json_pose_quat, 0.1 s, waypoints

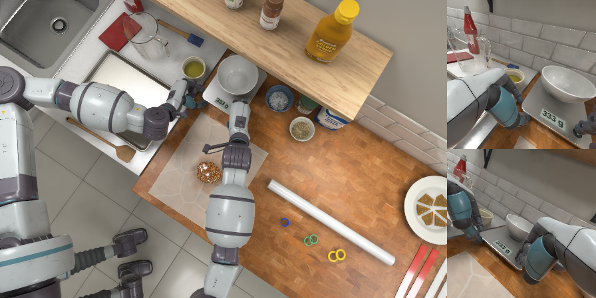R 762 544 939, 8 41 -91, 41 82 40, 0, tips 30 53 100, 26 59 153, 8 55 93. L 649 632 920, 64 0 -77, 0 -100 0, 15, tips 21 -32 153, 23 -80 155, 9 -54 86. Camera 655 259 1988, 3 15 -99, 98 -20 0
{"right": {"position": [0.762, 0.544, 0.939], "rotation": [0.007, -0.215, -0.953, -0.213], "gripper": 0.000, "thumb": [0.030, 0.053, 0.100], "index": [0.026, 0.059, 0.153], "middle": [0.008, 0.055, 0.093]}, "left": {"position": [0.649, 0.632, 0.920], "rotation": [0.001, -0.940, -0.001, -0.342], "gripper": 0.015, "thumb": [0.021, -0.032, 0.153], "index": [0.023, -0.080, 0.155], "middle": [0.009, -0.054, 0.086]}}

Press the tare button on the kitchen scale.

{"right": {"position": [0.762, 0.544, 0.936], "rotation": [0.006, -0.220, -0.952, -0.213], "thumb": [0.030, 0.055, 0.100], "index": [0.025, 0.061, 0.153]}, "left": {"position": [0.650, 0.632, 0.919], "gripper": 0.000, "thumb": [0.022, -0.035, 0.152], "index": [0.024, -0.078, 0.154], "middle": [0.009, -0.054, 0.087]}}
